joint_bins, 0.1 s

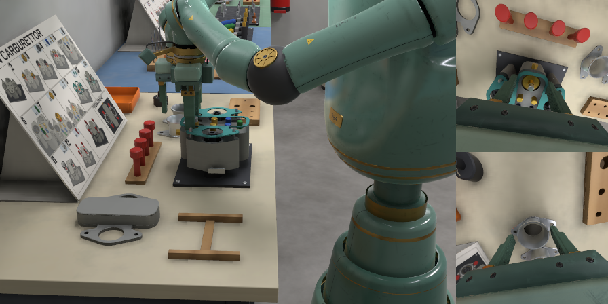R joints 86 69 -108 109 -125 77 -53, 397 -367 39, 0 0 -100, -96 27 0, 72. L joints 65 -12 -71 73 100 -130 107, 411 -121 104, 0 1 -100, -28 -96 -1, 59. Torso joints 374. Base. Camera 590 1008 529, -20 -89 -40, -98 22 -1

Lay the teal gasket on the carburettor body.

128 128 128 128 128 128 128 167 127 128 128 128 127 129 127 131 128 128 128 128
